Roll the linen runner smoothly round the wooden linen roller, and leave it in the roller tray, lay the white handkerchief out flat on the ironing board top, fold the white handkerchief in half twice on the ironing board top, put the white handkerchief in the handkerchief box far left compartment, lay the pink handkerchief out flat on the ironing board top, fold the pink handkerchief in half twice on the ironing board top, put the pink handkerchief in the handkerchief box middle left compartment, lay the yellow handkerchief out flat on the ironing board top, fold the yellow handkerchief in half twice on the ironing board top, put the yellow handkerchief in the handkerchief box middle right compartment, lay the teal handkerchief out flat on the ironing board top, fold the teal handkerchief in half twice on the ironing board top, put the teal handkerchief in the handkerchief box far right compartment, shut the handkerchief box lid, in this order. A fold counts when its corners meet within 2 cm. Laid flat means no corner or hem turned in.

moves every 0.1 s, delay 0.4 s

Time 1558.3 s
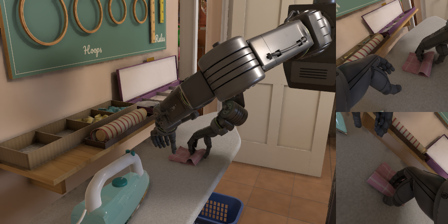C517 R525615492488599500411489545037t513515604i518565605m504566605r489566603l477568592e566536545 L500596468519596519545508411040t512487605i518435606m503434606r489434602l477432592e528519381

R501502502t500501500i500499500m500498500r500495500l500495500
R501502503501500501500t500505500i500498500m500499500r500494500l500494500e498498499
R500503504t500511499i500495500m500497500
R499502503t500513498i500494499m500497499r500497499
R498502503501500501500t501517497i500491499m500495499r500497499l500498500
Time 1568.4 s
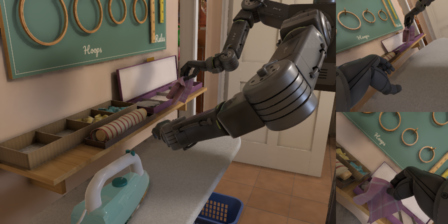C517 R515557559444580522426440529000t514536603i516549606m503548605r489542602l476543592e593488587 L500589462504584555542548423040t512487605i518435606m503434606r489434602l477432592e546528370

R491499542502502506500e525529512
R490498543503502506500
R489499542503502506500
R488499541503502506500
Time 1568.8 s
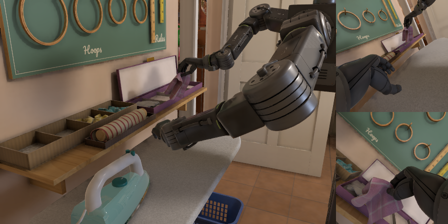C517 R512555572441577524429436529000t514536603i516549606m503548605r489542602l476543592e605497595 L500588462504584555542548423040t512487605i518435606m503434606r489434602l477432592e546528370

R486500538502501505500
R484500535502501505500
R482500532502502505500e491506497
R481500529502502506500e487506495
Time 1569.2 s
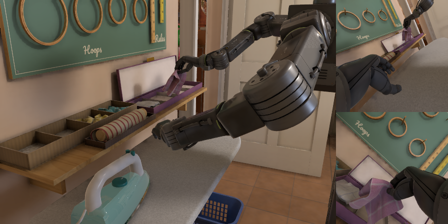C517 R509555585437573527433431529000t514537603i516549606m503548605r489542602l476543592e611504598 L500588462504584555542548423040t512487605i518435606m503434606r489434602l477432592e546528370

R479502525502502505500
R479505523502501505500
R478508520502501504500
R478512519502501504500
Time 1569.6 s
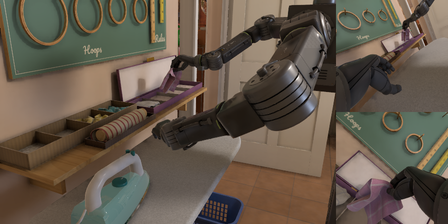C517 R503554597434569529437427528000t514537603i516549606m503548605r489542602l476543592e611507598 L500588462504584555542548423040t512487605i518435606m503434606r489434602l477432592e546528369

R477514517502502504500
R478515515502502504500
R484511510
hold
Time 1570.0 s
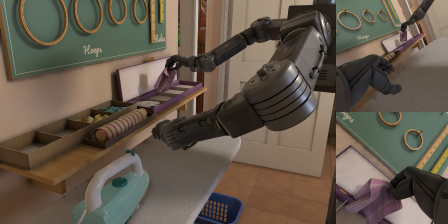C517 R497555605431565532441424527000t514537603i516549606m503548605r489542602l476543592e606510597 L500588462504584555542548423040t512487605i518435606m503434606r489434602l477432592e546528369

hold
hold
hold
hold
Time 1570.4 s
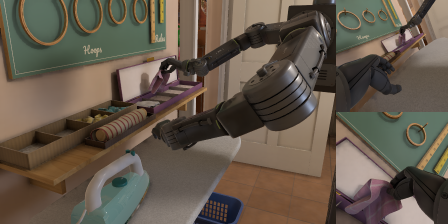C517 R489559610429562534445421527000t514537603i516549606m503548605r489542602l476543592e600516593 L499589462504584555542548423040t512487605i518435606m503434606r489434602l477432592e546528369

hold
hold
hold
hold
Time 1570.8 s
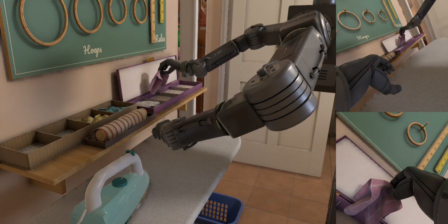C517 R489560610429561534445421527000t514537603i516549606m503548605r489542602l476543592e599517593 L500588462504584555542548423040t512487605i518435606m503434606r489434602l477432592e546528369

hold
hold
hold
hold
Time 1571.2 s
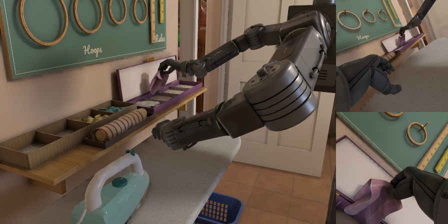C517 R488560610429561534445421527000t514537603i516549606m503548605r489542602l476543592e599517593 L500588462504584555542548423040t512487605i518435606m503434606r489434602l477432592e546528369

hold
R492504505501500502500e489505493
R483508510502499504500e481512486
R479511512503499505500
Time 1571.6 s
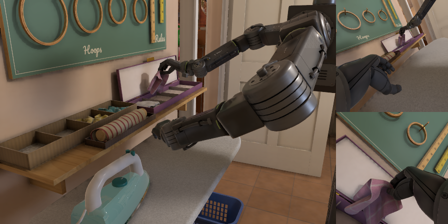C517 R488560610429561534445421527000t514537603i516549606m503548605r489542602l476543592e599517593 L500588462504584555542548423040t512487605i518435606m503434606r489434602l477432592e546528369

R482511510503500506500
R489512506
R495513503501500503500
R500513501501500502500
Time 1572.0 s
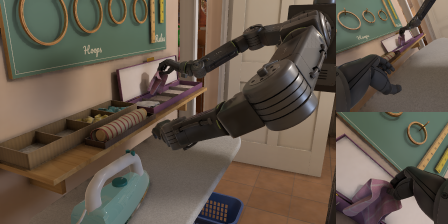C517 R485561612427559535447419526000t514537602i516549606m503548605r489542602l476543592e595519590 L500588462504584555542548423040t512487605i518435606m503434606r489434602l477432592e546528370

R502513500501500502500
R504511498
R507510496
R511508494
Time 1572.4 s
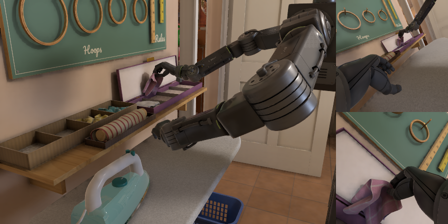C517 R481564614425555536450417524000t514537602i516549606m503548605r489542602l476543592e591523586 L500589462504584555542548423040t512487605i518435606m503434606r489434602l477432592e546528370

R515508492
R518508491
R519508491
R518509492499500499500e512497509
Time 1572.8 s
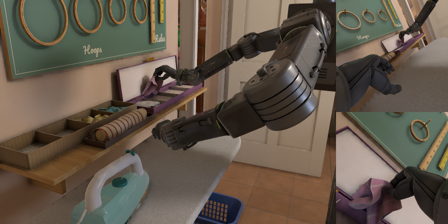C517 R482567614424554536451416523000t514537602i516549606m503548605r489542602l476543592e591526585 L500589462504584555542548423040t512487605i518435606m503434606r489434602l477432592e546528370

R517509492
R515509493499500498500
R514509493499500497500
R513508494499500497500
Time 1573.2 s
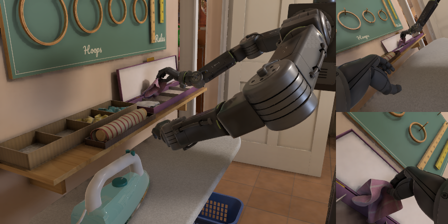C517 R487570611424554536451416523000t514537602i516549606m503548605r489542602l476543592e595526588 L500588462504584555542548423040t512487605i518435606m503434606r489434602l477432592e546528370

R513508493498500497500
R514508494498500496500
R514509494497500495500
R513510493497499494500
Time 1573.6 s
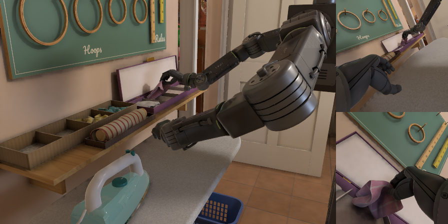C517 R491572609425555536450417524000t514537602i516549606m503548605r489542602l476543592e598526590 L500588462504584555542548423040t512487605i518435606m503434606r489434602l477432592e546528370

R513512494497499493500
R512512494497500493500
R511512495497500493500
R510512495496500493500e503494503
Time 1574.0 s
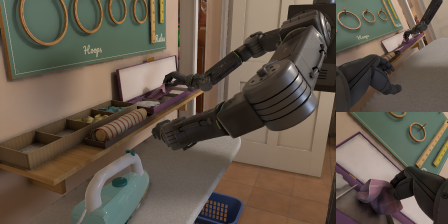C517 R495575607427559535447419526000t514537602i516549606m503548605r489542602l476543592e601525592 L500589462504584555542548423040t512487605i518435606m503434606r489434602l477432592e546528370

R510511495496500492500
R509510495496500492500
R509510495496500492500
R508510496496500492500
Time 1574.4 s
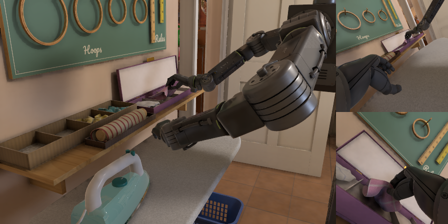C517 R499579605432565533441424528000t514537602i516549606m503548605r489542602l476543592e603525593 L500588462504584555542548423040t512487605i518435606m503434606r489434602l477432592e546528370

R508510497496500492500
hold
hold
hold
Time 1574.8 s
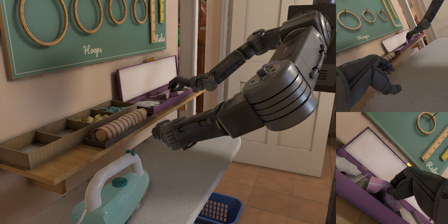C517 R501582604437572530435430531000t514537603i516549606m503548605r489542602l476543592e604523594 L500588462504584555542548423040t512487605i518435606m503434606r489434602l477432592e546528369

hold
hold
hold
R499502501499500497500
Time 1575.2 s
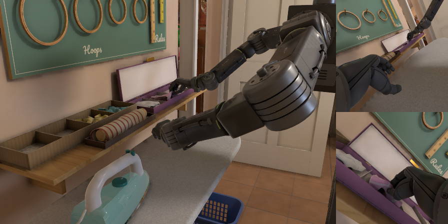C517 R503585603442577527431436533000t514537603i516549605m503548605r489542602l476543592e604522594 L500588462504584555542548423040t512487605i518435606m503434606r489434602l477432592e546528369

R497504501497500494500
R495505503496500491500
R495506503495500489500
R494505504495500488500
R494505504494500488500
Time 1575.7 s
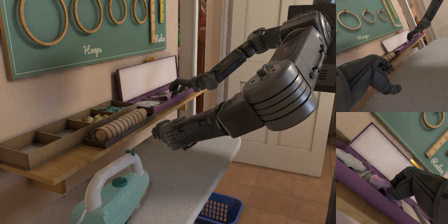C517 R503585603444579527429438534000t514537603i516549605m503548605r489542602l476543592e604521594 L500588462504584555542548423040t512487605i518435606m503434606r489434602l477432592e546528369

R494505504494500488500
R494504503495500489500e487490494
R496503502496500492500
hold
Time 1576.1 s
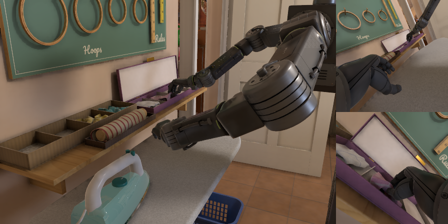C517 R501587604453585523423447537000t514537603i516549605m503548605r489542602l476543592e601519594 L500588462504584555542548423040t512487605i518435606m503434606r489434602l477432592e546528369

hold
hold
hold
hold
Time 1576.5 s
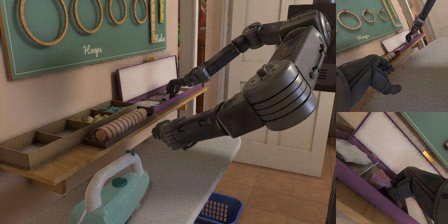C517 R500588605462591518418458539000t514537603i516548605m503548605r489542602l476543592e597516592 L500589462504584555542548423040t512487605i518435606m503434606r489434602l477432592e546528370

R500499500t501513495i501489496m501495498r500501500l500501500
R498498501t500505498i501494498m501498499r500504500l500504500
R496497502t499491501i501505499m500506499r500510500l500512500
R495497502t498486502i500508500m500509500r500514500
Rt498484502i500510500m500509500r500511500
R498497501t499494501i500502500m500502500r500503500
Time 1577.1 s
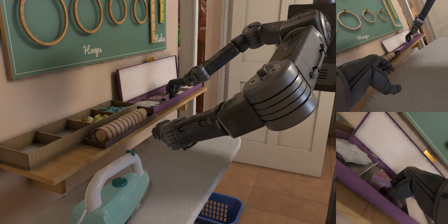C517 R500588605463591517418459540000t514537603i517548606m503548605r489542602l476544592e597515592 L500589462504584555542548423040t512487605i518435606m503434606r489434602l477432592e546528370

R501493501t500496500i500502500m500502500r500503500l500505500
R502487501i500501500e506495504
R504478499t500495500i500505500m500505500r500505500l500507500
R505473497
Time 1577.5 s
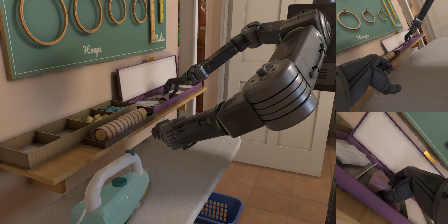C517 R498587606463591517418459539018t513525604i518555605m503556605r489555602l476555592e596515591 L500589462504584555542548423040t512487605i518435606m503434606r489434602l477432592e546528370

R505478497
hold
hold
hold
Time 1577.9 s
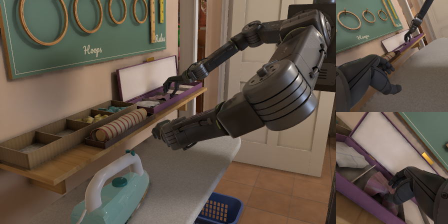C517 R498584606463591517418459540024t512521604i518558605m503558605r489558602l476560592e597513592 L500589462504584555542548423040t512487605i518435606m503434606r489434602l477432592e546528370

hold
hold
hold
hold
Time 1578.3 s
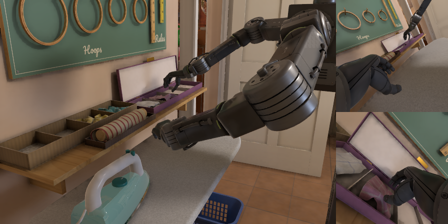C517 R499579605463591517418459539030t512518604i518560605m503561605r489561602l476563592e599510593 L500588462504584555542548423040t512487605i518435606m503434606r489434602l477432592e546528370

R501499500
hold
hold
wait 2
Rt501500500i500501500
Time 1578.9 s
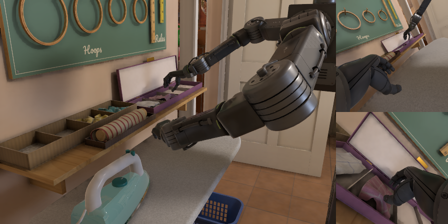C517 R499578605463591517418459539030t512518604i518560605m503561605r489561602l476563592e599510593 L500589462504584555542548423040t512487605i518435606m503434606r489434602l477432592e546528370

Rt513504500i500510501m500504501r500501500
Rt534522494i502528498m500515503r500510501l499503500
Rt543539481i503547486m500545497r499528499l497511499
Rt531552467i504545479m500557485r497546491l493526491
Rt502552462i503529482m501548480r497546482l492533483
Rt490534474m501521487r498529484l494526484
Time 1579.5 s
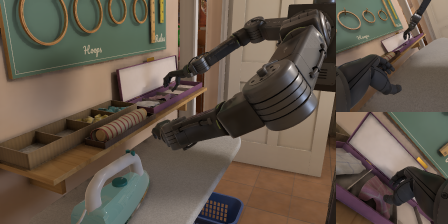C517 R499578605463591517418459539032t519520605i518566606m503563606r489561602l476563592e599509593 L500589462504584555542548423040t512487605i518435606m503434606r489434602l477432592e546528370

Rt492514489i501505495m500507493l498512491
Rt497500501i497495505m500498501r499505495l499505495
Rt498489508i492470520m499469514r500483510l500495503
Rt490477511i492442523m500427505r503444512l504466513
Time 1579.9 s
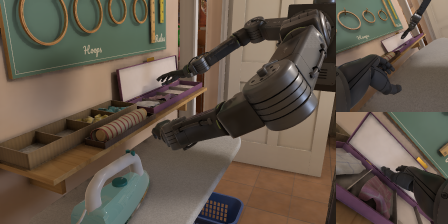C517 R499578605463591517418459540034t560570575i522613588m503619595r486605596l470587585e599509593 L500589462504584555542548423040t512487605i518435606m503434606r489434602l477432592e546528370

Rt480467506i496432513m501420475r506421486l511438498
Rt473464497i499454502m502446458r505436462l512441474
Rt479473495i500479498r504471461l505466464
Rt489486496i500494499r501494480l504491475
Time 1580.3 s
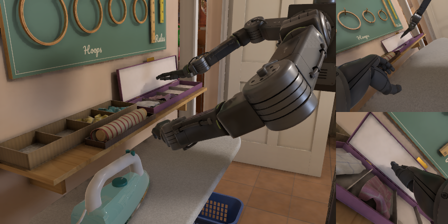C517 R499578605463591517418459539019t549582568i519610592m504617595r485615588l467600575e599509593 L500588462504584555542548423040t512487605i518435606m503434606r489434602l477432592e546528370

Rt494494498i500497499r500499494l503500491
Rt498498498m500500499r500500496
R501500499t498498498i500497499e504510502
Ri500497499e511522504
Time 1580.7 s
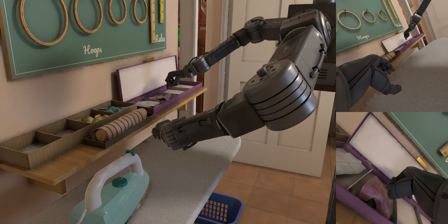C517 R499578605463591517418459539000t524544571i514546606m505537566r491534564l478532560e599509593 L500588462504584555542548423040t512487605i518435606m503434606r489434602l477432592e546528370

Re516532505
Ri500499500e518538504
Re517540501
Re516541498
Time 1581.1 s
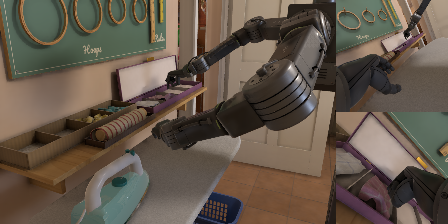C517 R499578605463591517418459539000t518537568i514542605m505537563r492533556l481532551e600511594 L500588462504584555542548423040t512487605i518435606m503434606r489434602l477432592e546528370

Re515541495
Re513542492
Re511543490
Re509543486
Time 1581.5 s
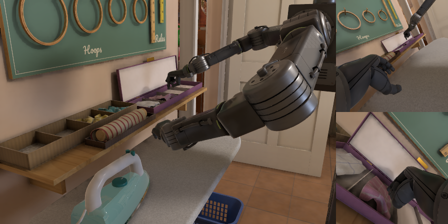C517 R499578605463591517418460540000t518537568i514540605m505537563r492533556l481532551e604520595 L500589462504584555542548423040t512487605i518435606m503434606r489434602l477432592e546528370

Re507544483
Re504543479
Re502540478
R504502503500500500500
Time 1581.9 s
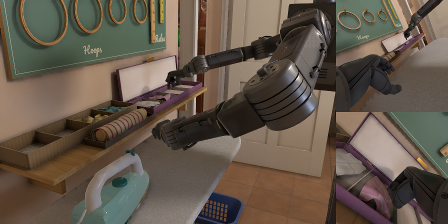C517 R499578605463592517417460539000t518537568i514540605m505537563r492533556l481532551e608532593 L500588462504584555542548423040t512487605i518435606m503434606r489434602l477432592e546528370

R505504504500499499500
R506504505500499498500
R506504504499498498500
R506504504499498498500
